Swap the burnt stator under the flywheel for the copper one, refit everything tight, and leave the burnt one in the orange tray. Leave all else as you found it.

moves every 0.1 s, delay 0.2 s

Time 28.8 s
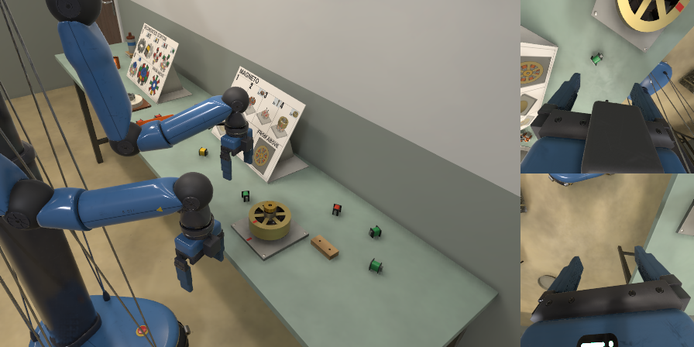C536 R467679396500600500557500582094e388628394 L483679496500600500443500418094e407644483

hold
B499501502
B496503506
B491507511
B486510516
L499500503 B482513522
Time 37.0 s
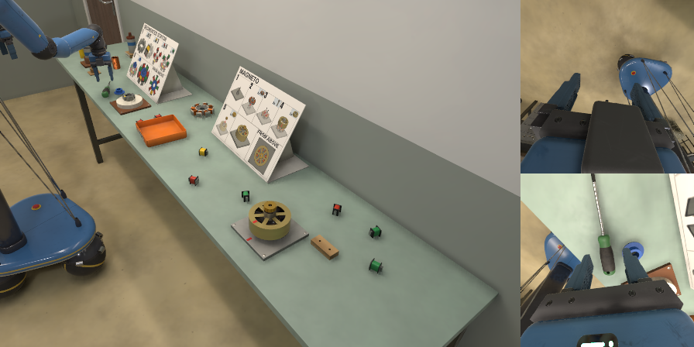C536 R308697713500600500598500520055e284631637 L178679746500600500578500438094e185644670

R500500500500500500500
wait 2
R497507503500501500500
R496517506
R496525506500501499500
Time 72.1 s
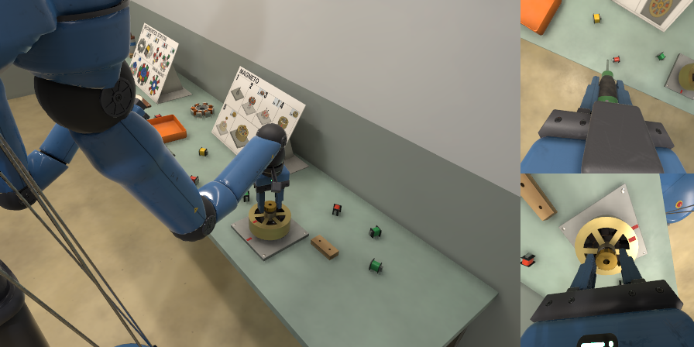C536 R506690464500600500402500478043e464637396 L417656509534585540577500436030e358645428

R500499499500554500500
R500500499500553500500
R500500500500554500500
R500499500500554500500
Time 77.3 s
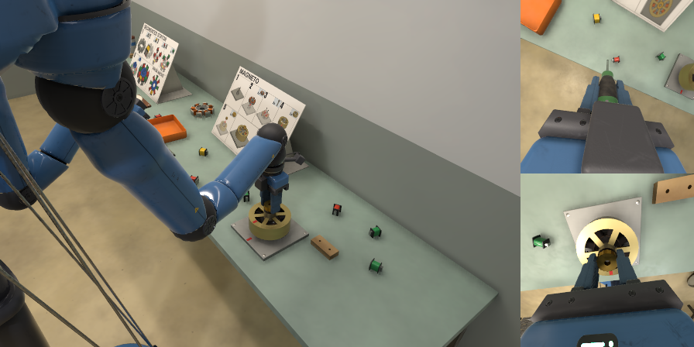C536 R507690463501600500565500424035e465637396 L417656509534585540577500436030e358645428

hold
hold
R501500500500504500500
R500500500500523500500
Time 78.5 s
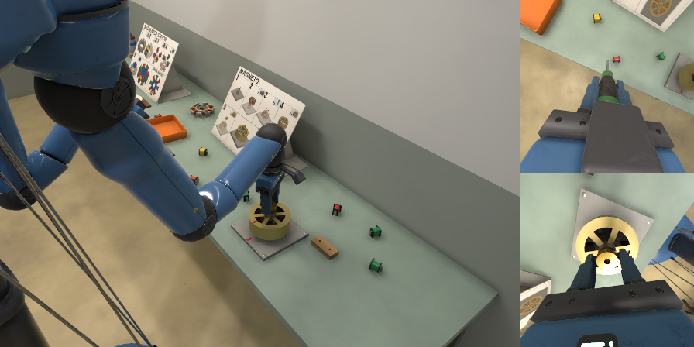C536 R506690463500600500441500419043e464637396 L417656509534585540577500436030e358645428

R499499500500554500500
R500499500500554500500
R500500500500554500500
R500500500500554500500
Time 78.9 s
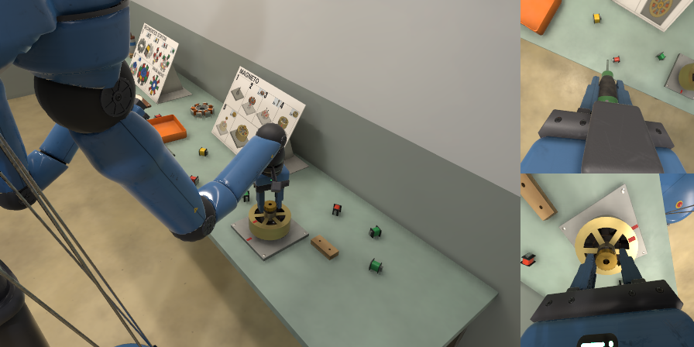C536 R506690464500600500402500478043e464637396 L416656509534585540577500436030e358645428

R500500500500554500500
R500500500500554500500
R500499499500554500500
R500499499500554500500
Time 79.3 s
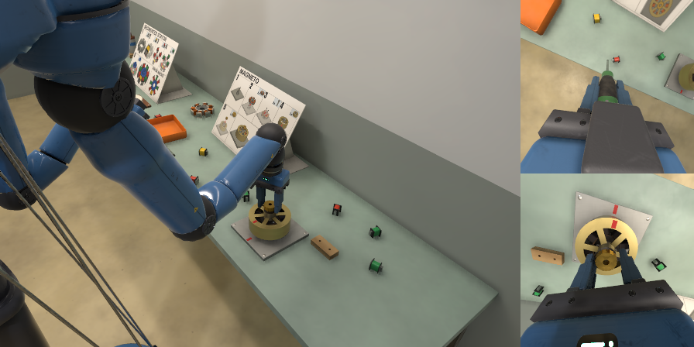C536 R506690464500600500424500565043e464637396 L416656509534585540577500436030e358645428

R500500500500554500500
R500500500500554500500
R500499500501554500500
R500499500501554500500
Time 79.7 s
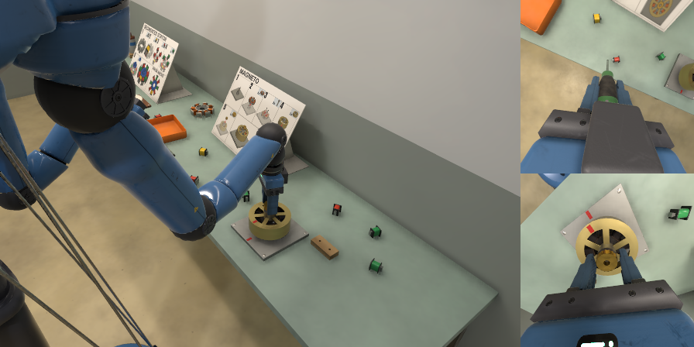C536 R507690464500600500486500599043e465637396 L416656509534585540577500436030e358645428

R500500499500554500500
R500500499500554500500
R500500500500550500500
R500500500500531500500
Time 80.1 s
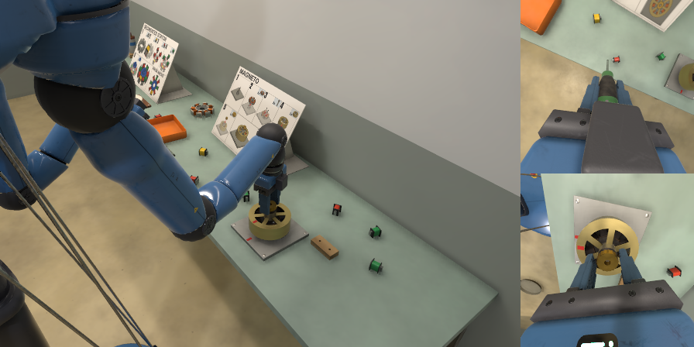C536 R507690464500600500564500577043e465637396 L416656509534585540577500436030e358645428

hold
hold
R499499500500500500460
R499499500500500500460
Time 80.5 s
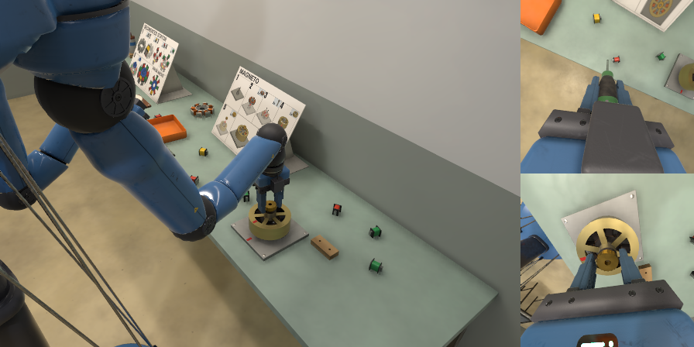C536 R507690464500600500588500548043e465637396 L416656509534585540577500436030e358645428

R500500500500500500460
R500500500500500500460
hold
hold
hold
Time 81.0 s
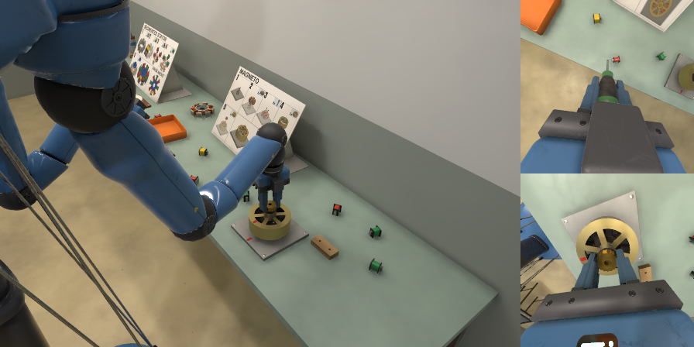C536 R507690464500600500588500548034e465637396 L417656509534585540577500436030e358645428

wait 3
R499500499500477500500
R499500499500454500500
R499500499500446500500
R500500499500446500500
R500500500500446500500
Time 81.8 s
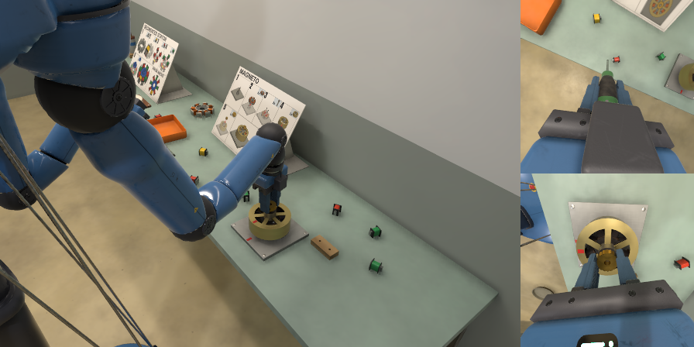C536 R507689464500600500559500581034e464637396 L417656509534585540577500436030e358645428

R500500500500446500500
R500500500500446500500
R500500500500446500500
R500500501500446500500
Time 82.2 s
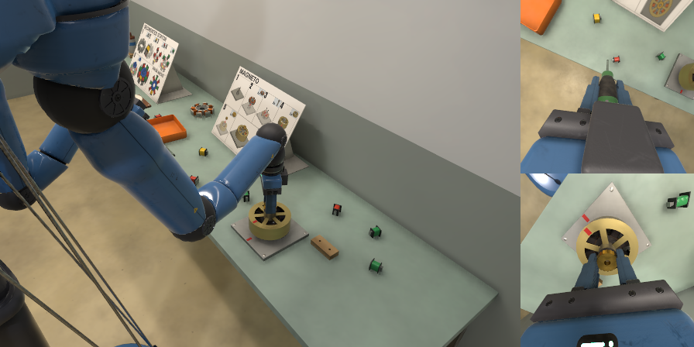C536 R507689464500600500480500598034e464637396 L416656509534585540577500436030e358645428

R500500501500446500500
R500500501500446500500
R500500501500446500500
R499500501500446500500
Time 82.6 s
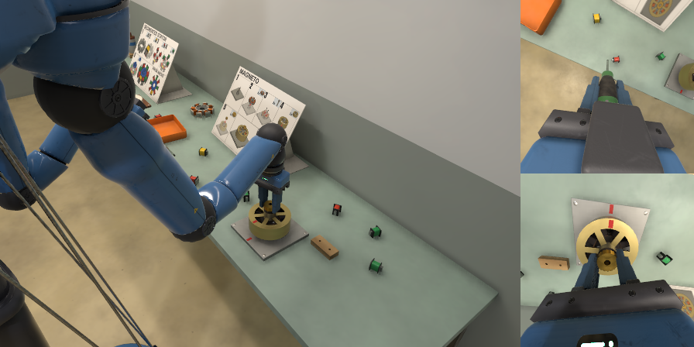C536 R506689463500600500414500552034e465637396 L417656509534585540577500436030e358645428

R499500502500446500500
R499500502500446500500
R499500502500446500500
R499500502500445500500
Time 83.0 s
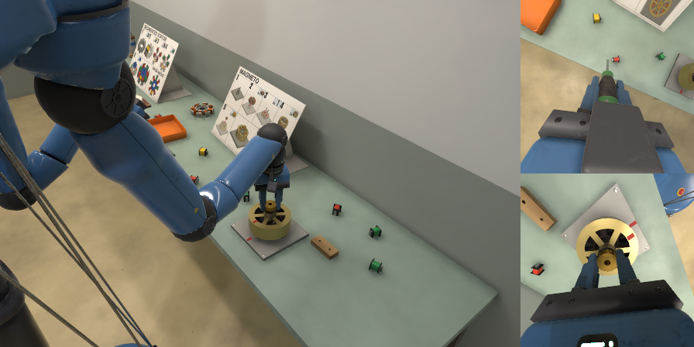C536 R507689463500600500404500473034e465637396 L417656509534585540577500436030e358645428

R498500502500446500500
R498500501500446500500
R498500501500446500500
R498500501500446500500
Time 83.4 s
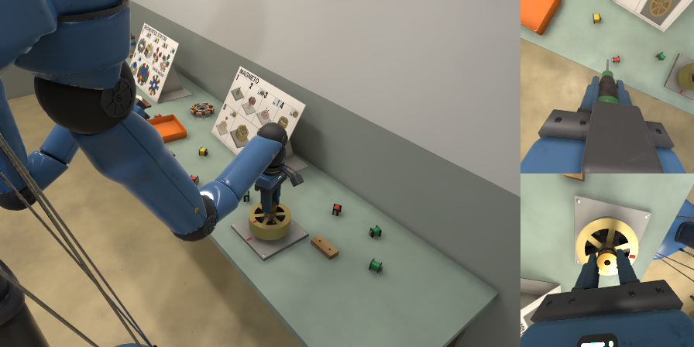C536 R507689463500600499455500411034e465637396 L417656509534585540577500436030e358645428

R498500501500445500500
R498500501500446501500
R498500500500450501514
R498500500500468500509
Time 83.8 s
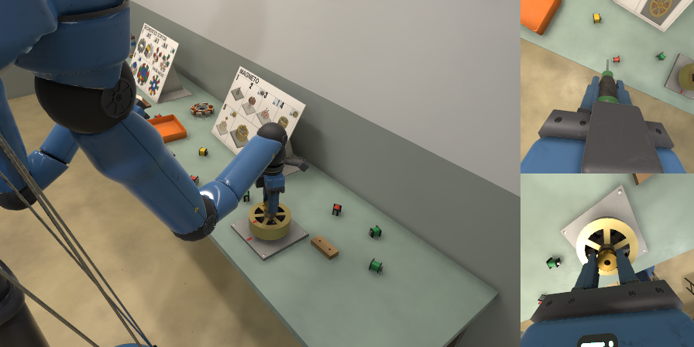C536 R507689463500600500536499407034e465637396 L417656509534585540577500436030e358645428

hold
hold
hold
hold
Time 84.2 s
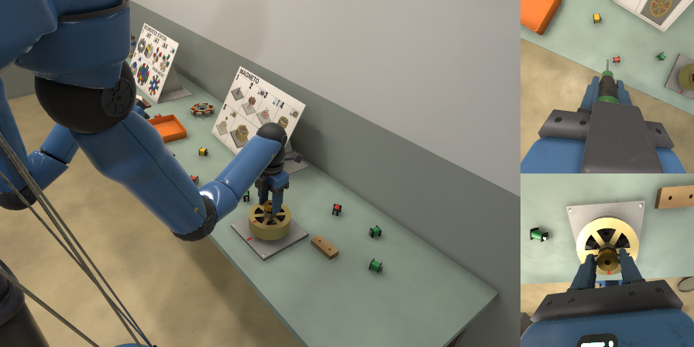C536 R507689463500600500568500427047e465637396 L416656509534585540577500436030e358645428

R500500500500504500500
R500500500500523500500
R500499500500543500500
R500499500500552500500
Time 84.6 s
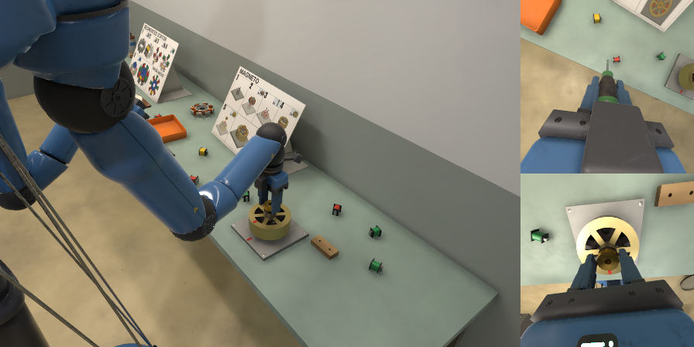C536 R507689463500600500562499422043e464637396 L416656509534585540577500436030e358645428

R500500499500554500500
R500500499500554500500
R500500500500554500500
R500499500500554500500
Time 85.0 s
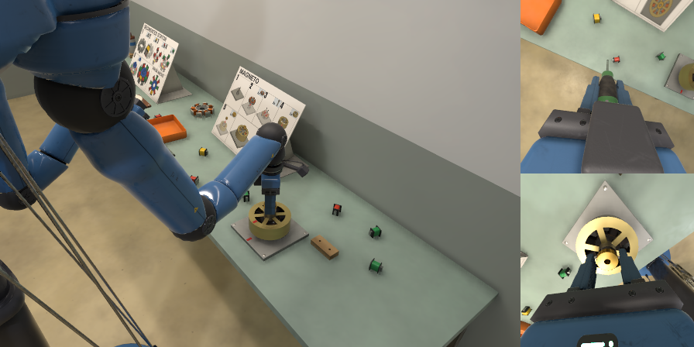C536 R506689463500600499489499401043e465637396 L416656509534585540577500436030e358645428

R500499500500554500500
R499500500500554500500
R499500500500554500500
R500500500500554500500
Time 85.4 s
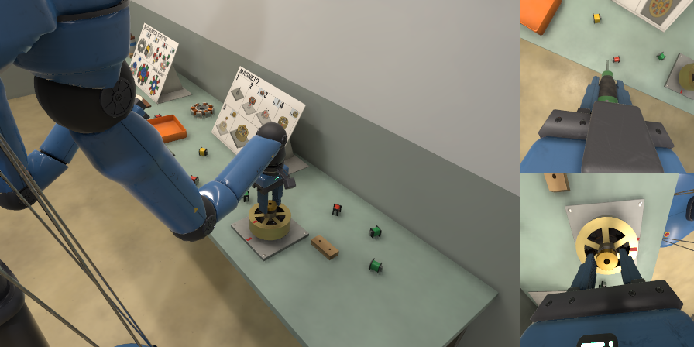C536 R506689463500600500419500441043e465637396 L417656509534585540577500436030e358645428

R500500500500553500500
R500499500500554500500
R500499500500554500500
R500500500500553500500
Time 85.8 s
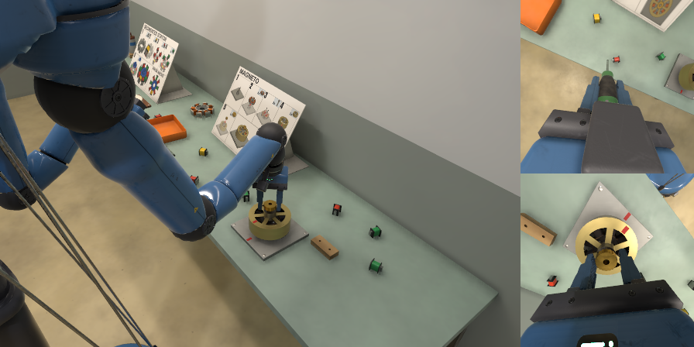C536 R506689464500600500402500519043e465637396 L416656509534585540577500436030e358645428

R500500499500554500500
R500500499500554500500
R500500500500554500500
R500500500500554500500
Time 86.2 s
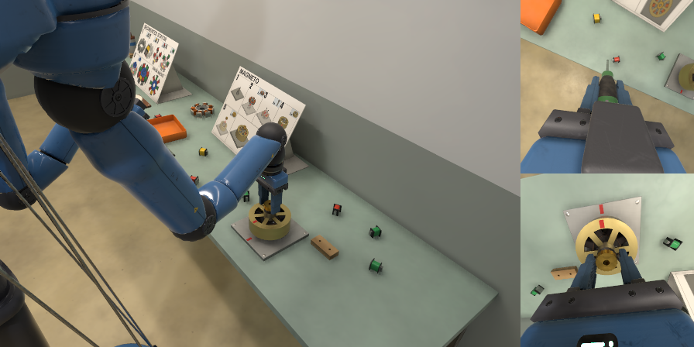C536 R506689464500600500448500585043e465637396 L416656509534585540577500436030e358645428

R500499500500554500500
R500499500500554500500
R500499500500554500500
R500500500500554500500
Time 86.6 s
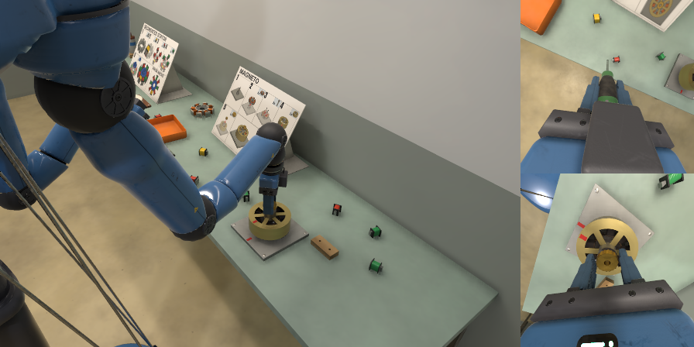C536 R507689464500600500527500596043e465637396 L416656509534585540577500436030e358645428

R500500500500550500500
R500500499500531500500
hold
hold
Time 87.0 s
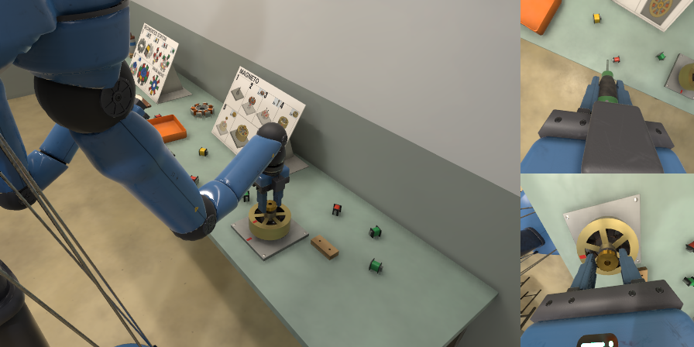C536 R507689464500600500586500552043e465637396 L416656509534585540577500436030e358645428

R500499500500500500460
R500499500500500500460
R500500500500500500460
hold
R499500500500500500490
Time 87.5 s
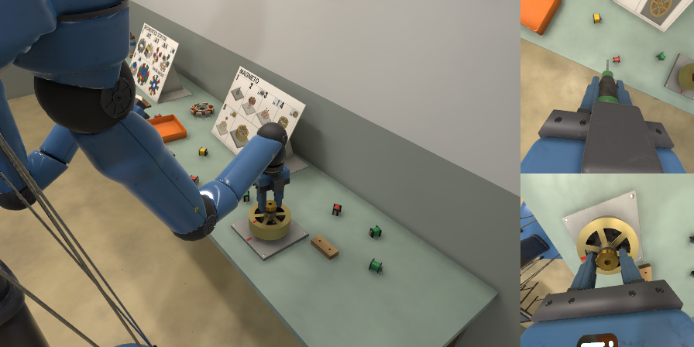C536 R507689464500600500588500548036e465637396 L416656509534585540577500436030e358645428

R499500500500500500490
R499500500500500500490
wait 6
R499500500500477500500
R499500500500454500500
R499500500500446500500
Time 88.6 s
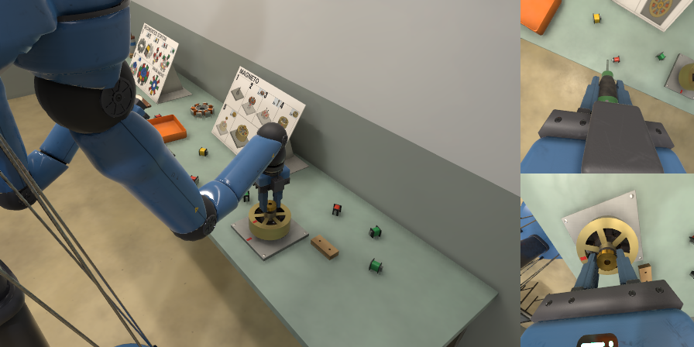C536 R507689464500600500588500548034e465637396 L417656509534585540577500436030e358645428

R499500500500446500500
R499500500500446500500
R499500500500446500500
R499500500500445500500
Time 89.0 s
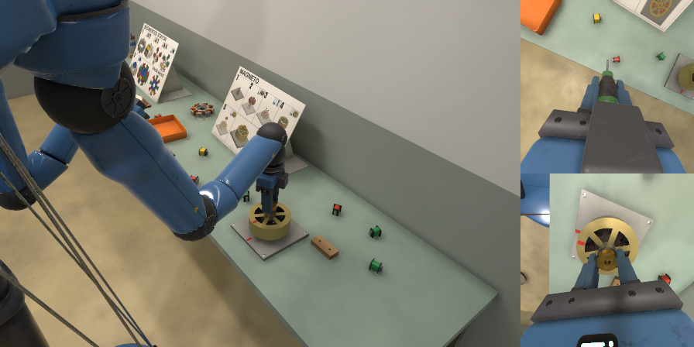C536 R507689464500600500531500595034e465637396 L417656509534585540577500436030e358645428

R499500500500445500500
R499500501500446501500
R499500501500446501500
R499500501500445500500
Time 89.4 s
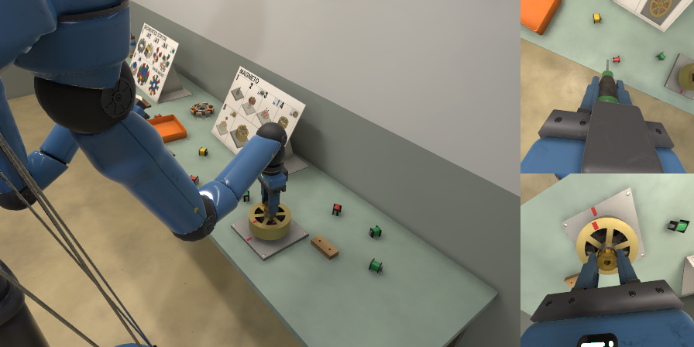C536 R507689464500600500451500587034e464637396 L417656509534585540577500436030e358645428

R499500501500445500500
R499500501500446501500
R499500501500446501500
R499500501500445501500
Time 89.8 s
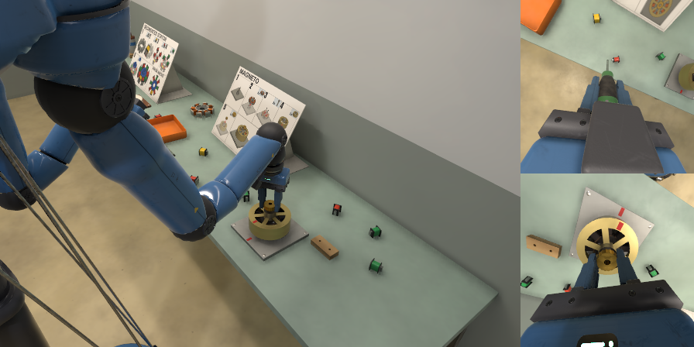C536 R506689464500600500403500523034e465637396 L417656509534585540577500436030e358645428

R499500501500445501500
R499500501500445501500
R499500501500446501500
R498500501500446501500
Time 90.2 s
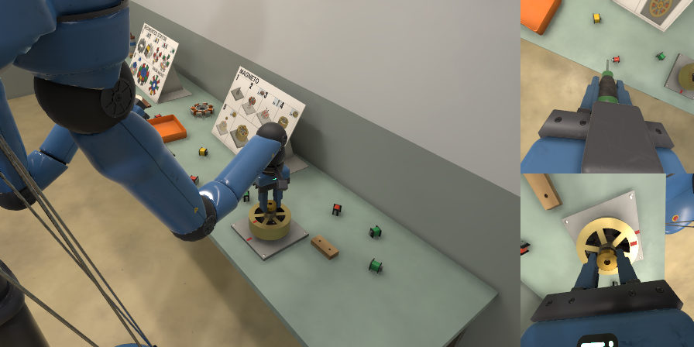C536 R507689463500600500423500436034e465637396 L417656509534585540577500436030e358645428

R498500501500446501500
R498500501500445501500
R499500500500445500500
R499500500500446500500
